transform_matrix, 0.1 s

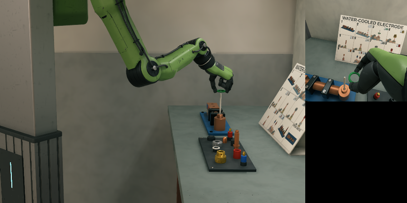R 581 -313 182, 35 25 -91, 58 -81 0, 17, tips 15 24 124, 16 68 125, 6 45 63, -10 42 56. Base. Camera -1057 -1385 560, 74 64 -22, 66 -75 1
matrix: 0.738 0.580 0.345 0.581 0.525 -0.815 0.247 -0.313 0.425 -0.001 -0.905 0.182; gripper: 0.017; thumb: 0.015 0.024 0.124; index: 0.016 0.068 0.125; middle: 0.006 0.045 0.063; ring: -0.010 0.042 0.056
base: 0.000 0.000 0.000

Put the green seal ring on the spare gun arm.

matrix: 0.728 0.601 0.329 0.595 0.542 -0.799 0.261 -0.303 0.420 -0.012 -0.908 0.177; gripper: 0.002; thumb: 0.016 0.039 0.121; index: 0.017 0.054 0.121
